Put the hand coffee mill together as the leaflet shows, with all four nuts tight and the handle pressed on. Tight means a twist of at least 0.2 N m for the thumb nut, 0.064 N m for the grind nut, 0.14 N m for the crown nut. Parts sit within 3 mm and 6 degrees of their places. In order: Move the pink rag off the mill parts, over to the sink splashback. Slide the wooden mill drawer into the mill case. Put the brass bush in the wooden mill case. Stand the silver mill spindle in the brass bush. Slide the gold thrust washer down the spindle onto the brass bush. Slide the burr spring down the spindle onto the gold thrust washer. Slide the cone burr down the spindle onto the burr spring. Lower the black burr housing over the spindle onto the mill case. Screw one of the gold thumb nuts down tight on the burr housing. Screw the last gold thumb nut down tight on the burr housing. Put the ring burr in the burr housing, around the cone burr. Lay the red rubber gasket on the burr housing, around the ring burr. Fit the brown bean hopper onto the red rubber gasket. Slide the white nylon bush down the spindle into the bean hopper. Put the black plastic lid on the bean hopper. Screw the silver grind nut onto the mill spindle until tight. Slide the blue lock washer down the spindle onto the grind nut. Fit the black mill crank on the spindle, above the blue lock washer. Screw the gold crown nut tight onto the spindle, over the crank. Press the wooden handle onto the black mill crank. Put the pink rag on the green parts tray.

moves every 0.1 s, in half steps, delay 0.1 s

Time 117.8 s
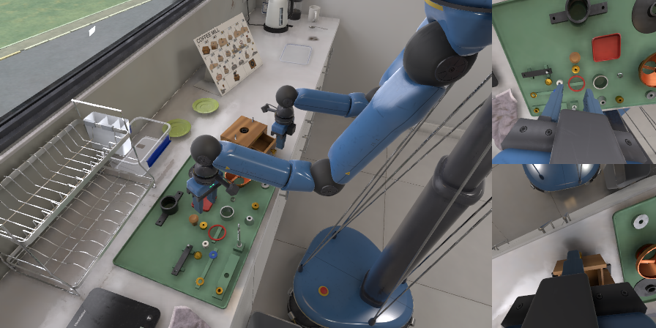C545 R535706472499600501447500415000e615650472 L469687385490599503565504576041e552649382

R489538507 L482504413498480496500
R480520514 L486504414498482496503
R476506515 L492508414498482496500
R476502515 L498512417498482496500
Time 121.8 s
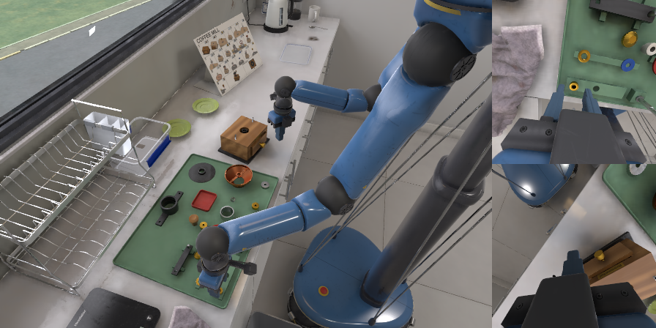C545 R535701484500600500410499456000e615650475 L482711336499600500535500594037e555649368

R514482518498534500500
R514482520498532500500
R515482522498532500500
R515482522496534502500
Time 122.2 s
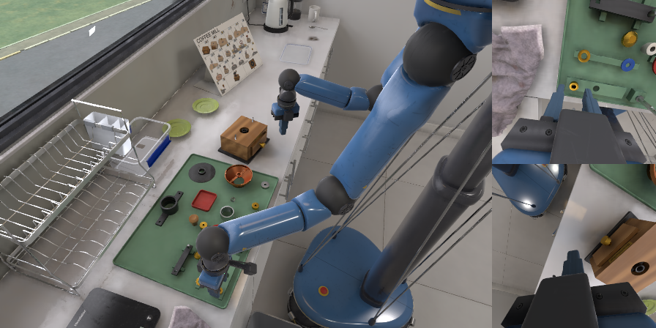C545 R538697487499600498403499477000e616651476 L482711336499600500535500594037e556649368

R511484522496534502500
R511486524494532501500
R511488524494532501500
R509488525494534503500
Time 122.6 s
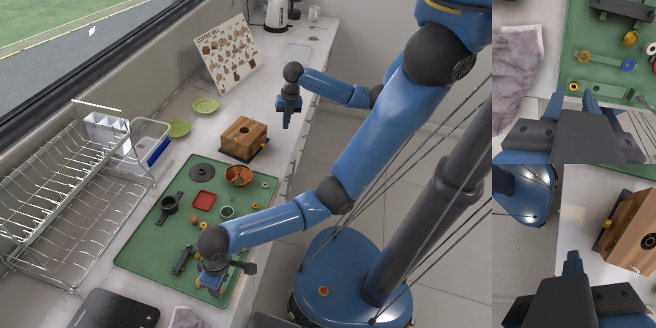C545 R541694492497600495400497503000e619651477 L482711336499600500535500594037e556649368

R509488527494534503500
R511488527494532503500
R509490527492532503500
R509490527492532503500
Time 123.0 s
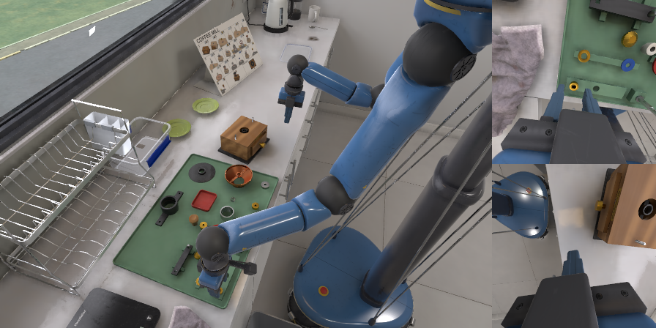C545 R543692498493599491404496528000e621652479 L482711336499600500535500594037e556649368

R509492527494532503514
R509492529494532503507
R509490529491532505510
R507490529491532505500
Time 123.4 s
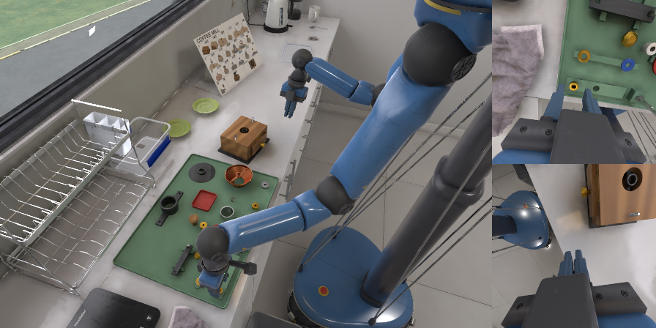C545 R544690505487598487414495551013e623652481 L482711336499600500535500594037e556649368

R505492529493532505500
R502494531493532505511
R502494531493532505511
R500492530493532507500
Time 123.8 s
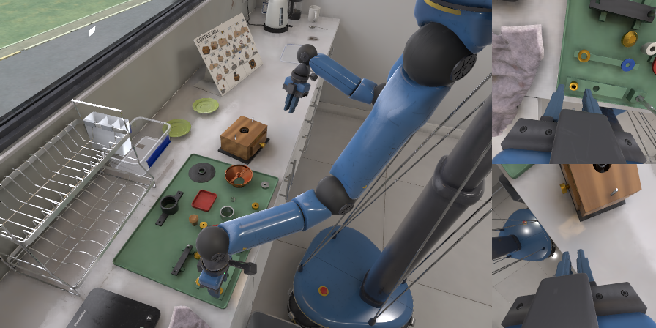C545 R545688511480597485429496571020e625652482 L482711336499600500535500594037e556649368

R498494532493532509506
R494496532493532509500
R492496533495532509507
R488496533495532511500
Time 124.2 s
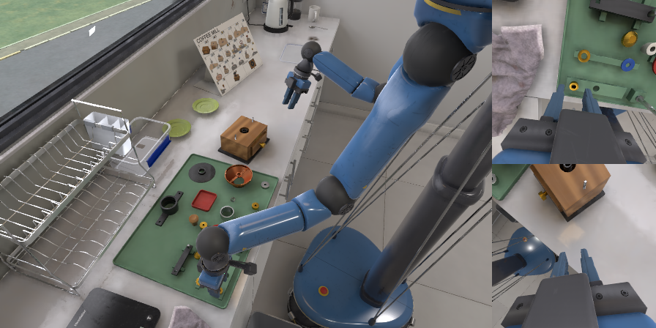C545 R544687519469594487452496588034e627652483 L482711336499600500535500594037e556649368

R488498535495530511506
R486500535497530512500
R484500534496530514508
R480500534498530516500
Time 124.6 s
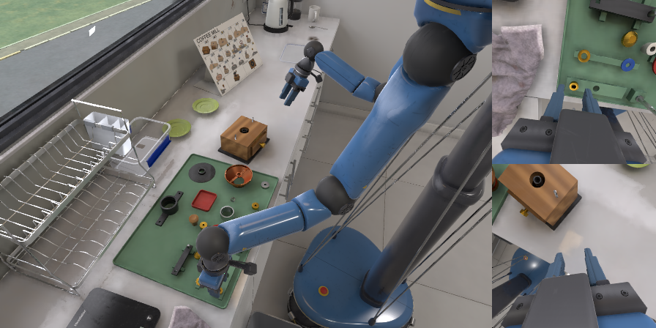C545 R541687526459591491471496596046e627653484 L482711336499600500535500594037e556649368

R478500536498530516513 L500500500500500500503
R477500538498530516500 L500506500
R475498537498530516513 L500512502500500498497
R476498535498530516500 L500518502
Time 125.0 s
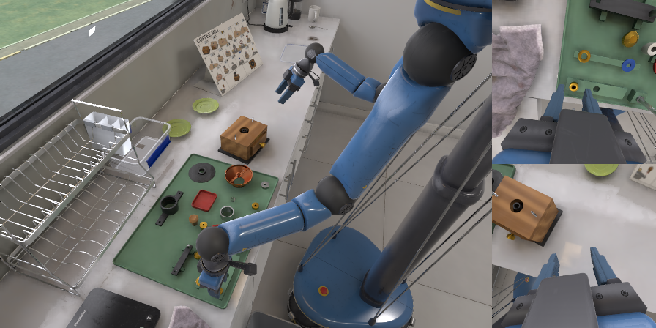C545 R536687534448585500494496600067e628653484 L482712336500600500535500594038e555649368

R476498535498530516514 L500522500500500500492
R476500535498530516500 L500524500
R478500536500530516507 L502522500
R482500530501524512500 L500518500
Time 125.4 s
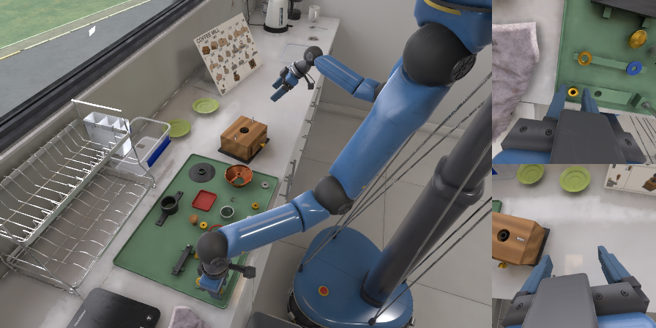C545 R531687541439579512517499598093e628653485 L481717337500600500535500594032e555648367

R487498521499516508500 L500512500
R495498511500508504500 L500506500
L502502500500500500503
R500500500
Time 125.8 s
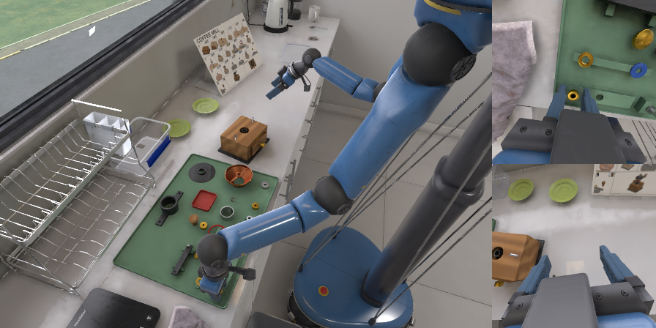C545 R529687545437575518528500596094e627652485 L481720337500600500535500594032e554648367

hold
hold
L500500500500500500503
L500500500500500500496
hold
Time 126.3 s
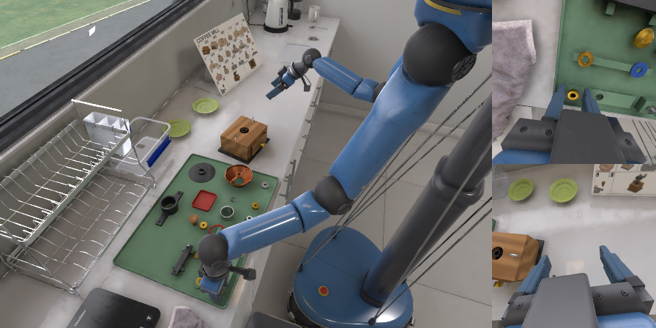C545 R529687545437575518528500596094e627652485 L482720337500600500535500594035e554648367

L500498500
hold
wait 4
R502500502
hold
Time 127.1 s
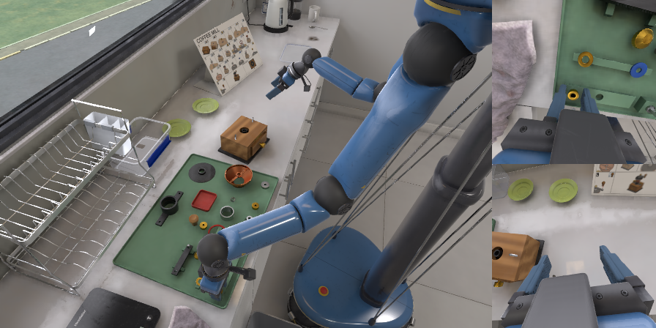C545 R528687545437575518528500596094e627652485 L481720337500600500535500594031e554648367

hold
hold
L500500500500500500470
hold
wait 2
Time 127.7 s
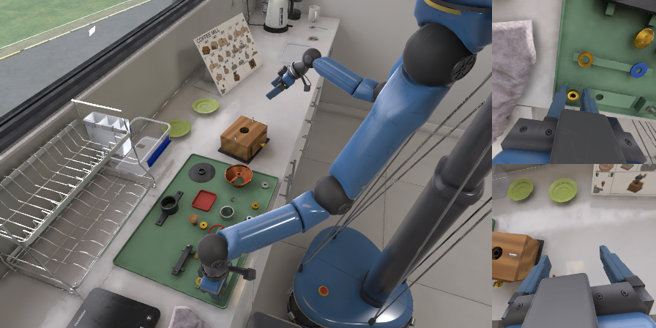C545 R529687546437575518528500596094e627652485 L481720337500600500535500594023e554648367

hold
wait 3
L500492500
L500484500
L500476500
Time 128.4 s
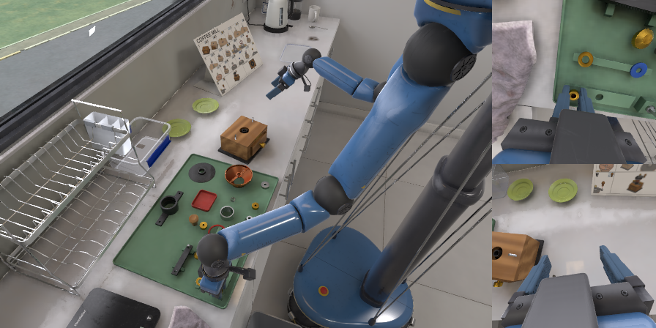C545 R529687546437575518528500596094e627652485 L481719337500600500535500594019e554648367

L498468502
L486460512
L473452527
L461448542500502500500
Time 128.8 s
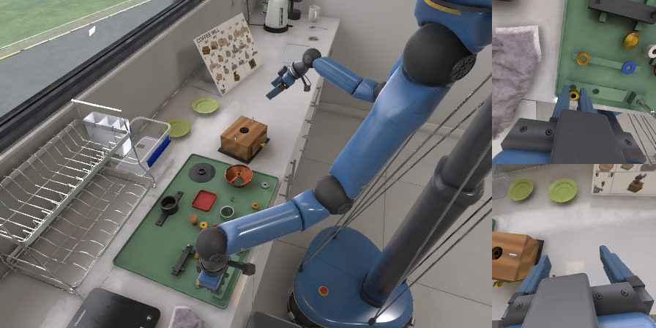C545 R529687546437575518528500596094e627652485 L480712338500600500535500594019e554648368

L453446555
L450448560500502500500
L456450563500504500500
L467454573
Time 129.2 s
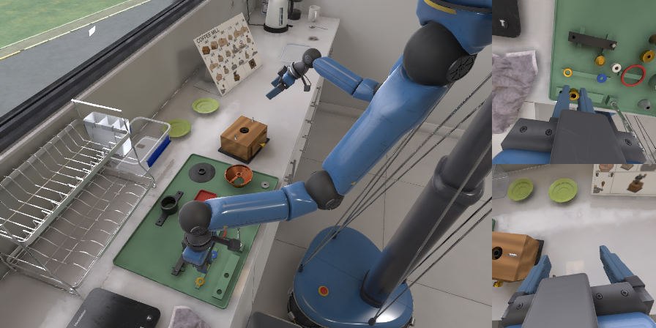C545 R529687546437575518528500596094e627652485 L470701349500600500536500593019e548646370

L476460582500504500500
L488470585
L497478588502504500500
L505486591
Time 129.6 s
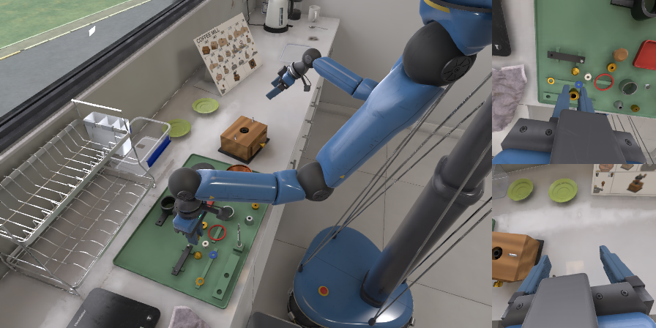C545 R529687546437575518528500596094e627652485 L465692368500600499539501592019e544645377

L511490590500504498500
L517490591500504498500
L519490595
L519490593502502500500
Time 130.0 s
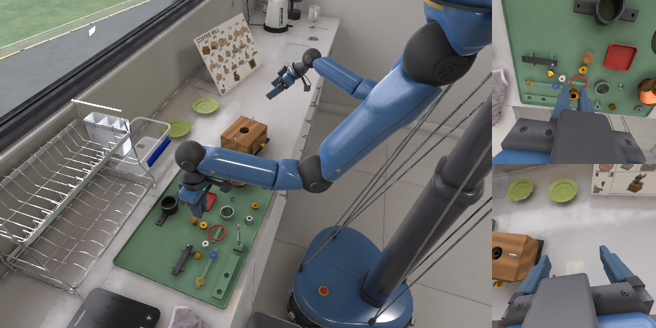C545 R529687546437575518528500596094e627652485 L467689389500600499541500591019e546646384

L519490591502504500500
L519492589502504500500
L517492589500504500500
L517492591500504500500
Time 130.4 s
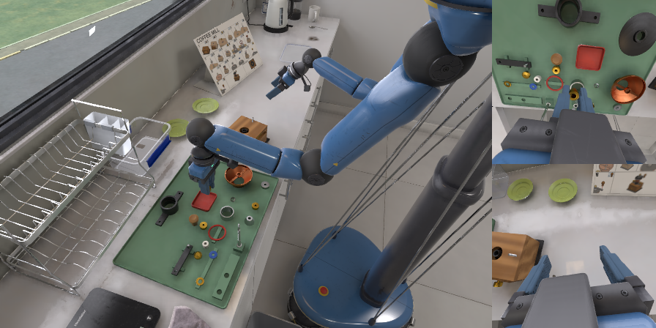C545 R529687546437575518528500596094e627652485 L471688406500600500543500590019e547646389

L517492591
L519494589502504500500
L524494587
L527496590500504498500
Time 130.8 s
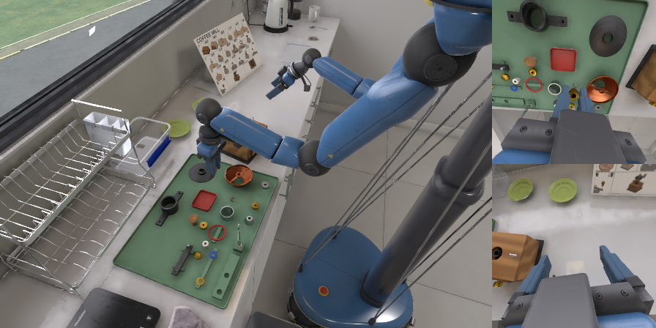C545 R529687546437575518528500596094e627652485 L475686426500600500546500589019e547645397

L527498594
L527502592502504500500
L530504588
L532504588502504500500
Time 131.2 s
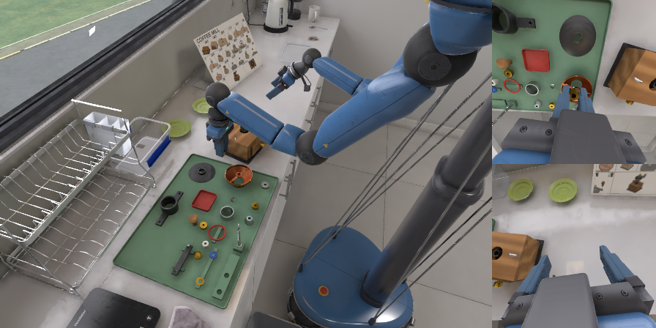C545 R529687546437575518528500596094e627652485 L480686446500600500548500588019e547642405

R500498498 L534504589500504500500
L536502589
L536500587500502500500
L534502587502504500500
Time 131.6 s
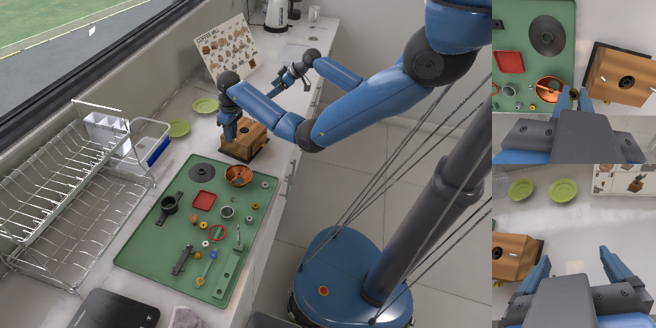C545 R529687545437575518528500596094e627652485 L489687469500600499550500587019e548638417

L534504587502504500500
L536506587502504500500
L535508581
L527520558500502500500
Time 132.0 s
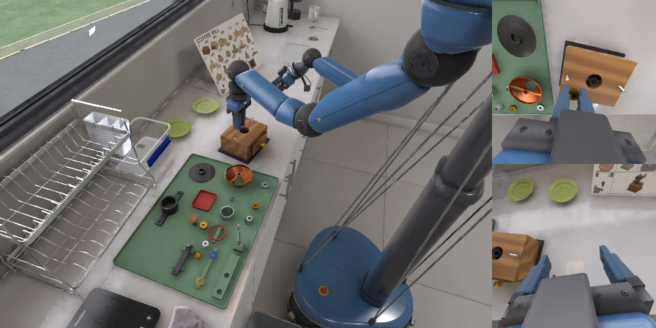C545 R529687545437575518528500596094e627652485 L495688485500600500552500585019e548633425

L516530534
L506530515
L502522502
L500512498
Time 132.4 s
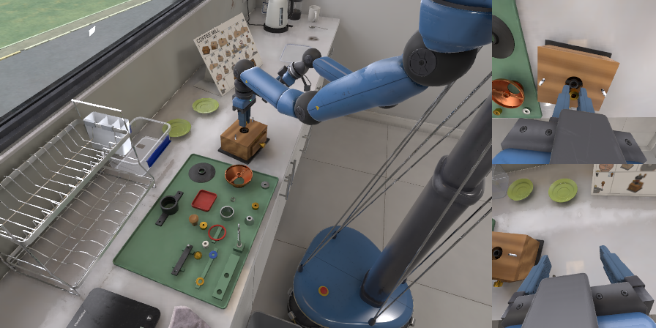C545 R529687546437575518528500596094e627652485 L499694495500600499553500585019e548629431

hold
L500498500
hold
hold
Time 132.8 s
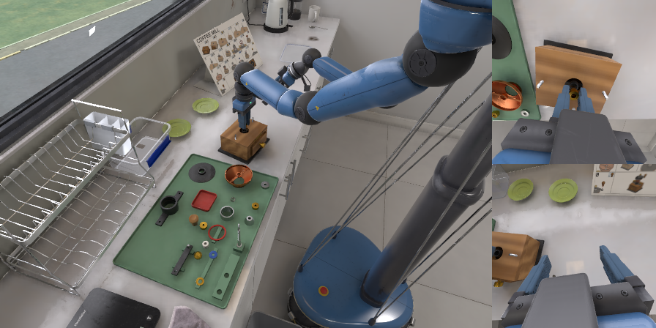C545 R529687545437575518528500596094e627652485 L499696494500600500553500585019e548629431

hold
L498504500
L498508500
L498510500
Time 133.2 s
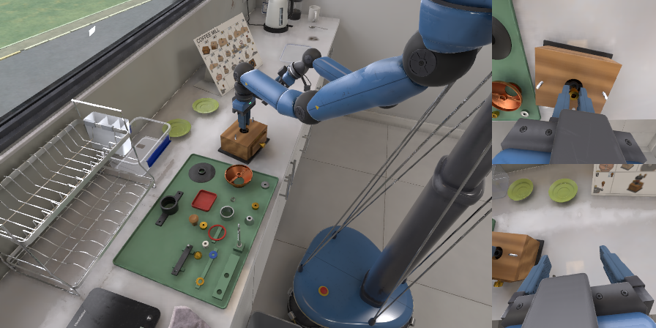C545 R529687545437575518528500596094e627652485 L499697494500600500553500585019e547629432

L498512500
L500512502
L500510500
L500506500
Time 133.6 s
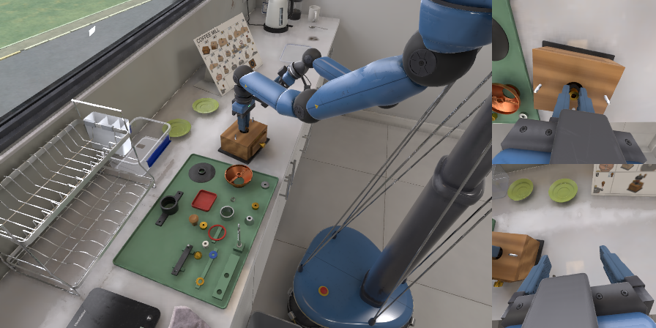C545 R529687545437575518528500596094e627652485 L499699495500600500553500585019e547628432

L500506498
L500506500
L500508500
hold
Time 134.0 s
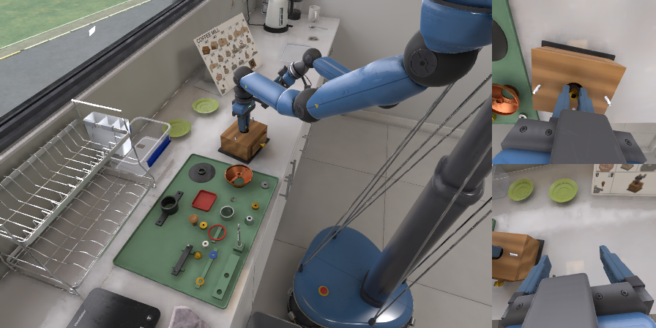C545 R529687545437575518528500596094e627652485 L499700495500600500553500585019e547628432

hold
hold
hold
L500500500
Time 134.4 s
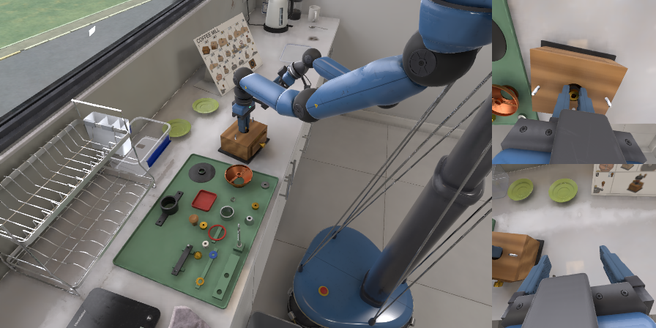C545 R529687545437575518528500596094e627652485 L499701495500600500553500585019e547628432

L500502500
L500504500
hold
hold
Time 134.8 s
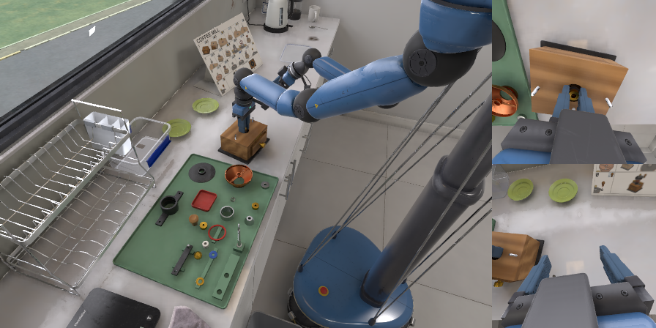C545 R529687545437575518528500596094e627652485 L499701495500600500553500585019e547628432

L498500500
hold
hold
L500500500500500500514
L500500500500500500513
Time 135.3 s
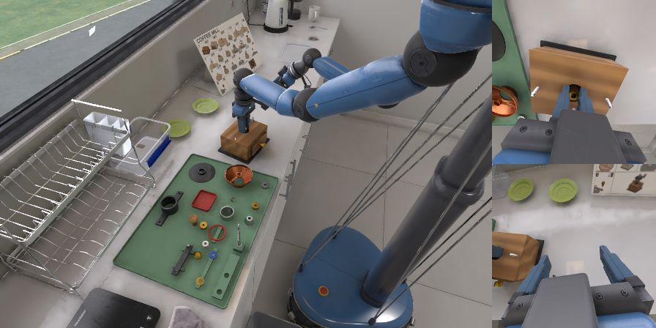C545 R529687545437575518528500596094e627652485 L499701495500600500553500585019e546627433

hold
hold
L500500500
hold
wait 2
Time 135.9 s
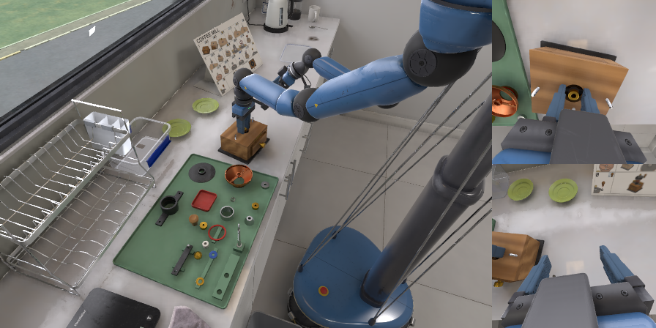C545 R529687545437575518528500596094e627652485 L498701495500600500553500585032e546627433

hold
L500478500
L500456500
L502448500
L504454500
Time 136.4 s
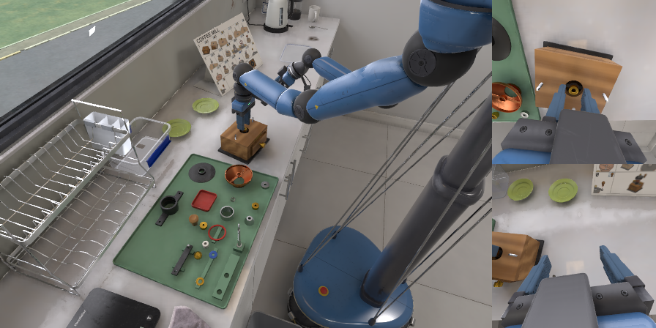C545 R529687546437575518528500596094e627652485 L498695495500600500553500585032e547628432

L502470500
hold
hold
hold
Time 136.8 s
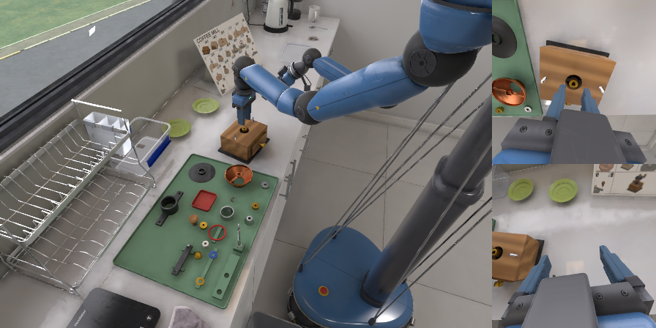C545 R529687545437575518528500596094e627652485 L499690495500600500553500585032e547629431

L494496481500504500500
L487492458500508500500
L480492435502510500500
L473490422502514500500
